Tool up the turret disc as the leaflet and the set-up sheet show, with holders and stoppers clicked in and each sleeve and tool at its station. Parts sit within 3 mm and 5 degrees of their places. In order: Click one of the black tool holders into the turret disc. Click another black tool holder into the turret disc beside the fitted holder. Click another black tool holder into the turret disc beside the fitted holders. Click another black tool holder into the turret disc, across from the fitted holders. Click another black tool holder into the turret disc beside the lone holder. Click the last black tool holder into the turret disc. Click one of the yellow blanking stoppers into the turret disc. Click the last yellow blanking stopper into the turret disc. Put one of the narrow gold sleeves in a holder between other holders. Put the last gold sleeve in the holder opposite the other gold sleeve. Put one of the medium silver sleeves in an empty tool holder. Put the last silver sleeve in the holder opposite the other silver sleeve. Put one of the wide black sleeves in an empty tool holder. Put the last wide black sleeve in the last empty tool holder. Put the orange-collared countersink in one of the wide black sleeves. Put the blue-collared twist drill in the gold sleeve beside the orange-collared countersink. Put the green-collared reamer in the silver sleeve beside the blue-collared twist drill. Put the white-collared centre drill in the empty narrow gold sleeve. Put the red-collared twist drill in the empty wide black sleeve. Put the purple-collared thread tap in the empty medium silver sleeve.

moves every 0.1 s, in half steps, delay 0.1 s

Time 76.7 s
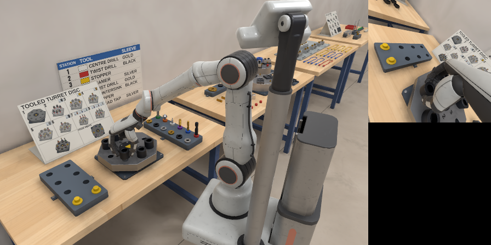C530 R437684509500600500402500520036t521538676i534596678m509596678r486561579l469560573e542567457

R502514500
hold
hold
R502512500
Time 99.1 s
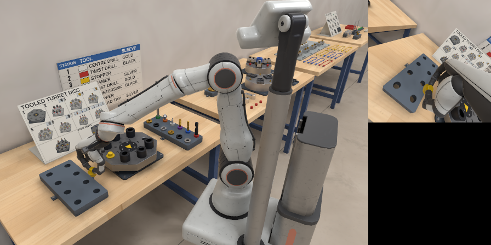C530 R414679478500600499422500563005t525548654i525584656m509564589r485561580l469559572e535568453

R549486590504538497500
R547486588504538499500
R547484588504538499500t502515493i503484492
R549486588502538498500
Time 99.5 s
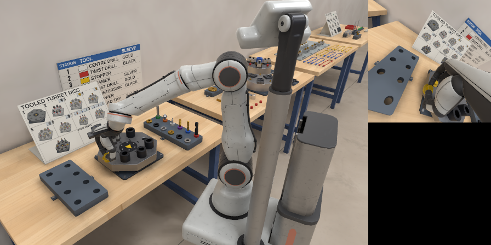C530 R424676497499600499443500582005t525548654i525584657m509564589r485561580l469559572e539567454

R549486590502538498500
R547486590504538497500
R547484590504538497500
R549486590504538497500
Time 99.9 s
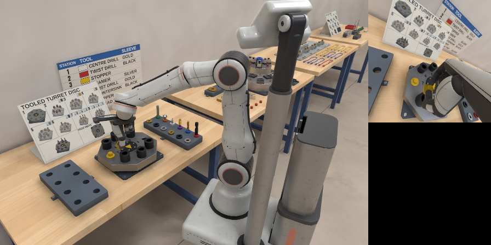C530 R435673517500600499469501595005t525548654i525584657m509564589r485561580l469559572e539567456

R547486588504536499500
R547488590504538499500
R547494588502538498500
R547502588502536498500
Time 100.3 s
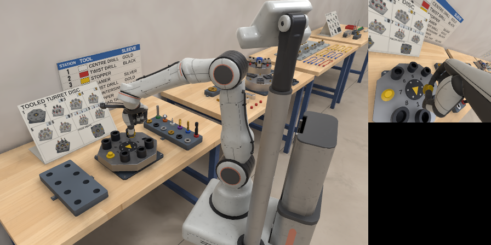C530 R445671536499600499497501600005t525548654i525584657m509564589r485561580l469559572e536568459

R543514581504534497500
R538528568504530497500
R526540548504520499500
R516546529504512499500
